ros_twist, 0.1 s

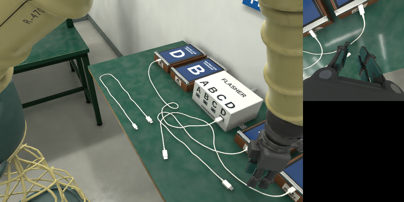R 595 -607 923, 1 -1 -100, -78 -62 0, 30. Base. Camera 158 -675 1503, 48 57 -67, 76 -65 0

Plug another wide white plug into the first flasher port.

twist: {linear: {x: -0.044, y: 0.147, z: -0.035}, angular: {x: 0.03, y: 0.04, z: -1.41}}
gripper: {position: 0.030}
cmd_vel: {linear: {x: 0.000, y: 0.000}, angular: {z: 0.00}}
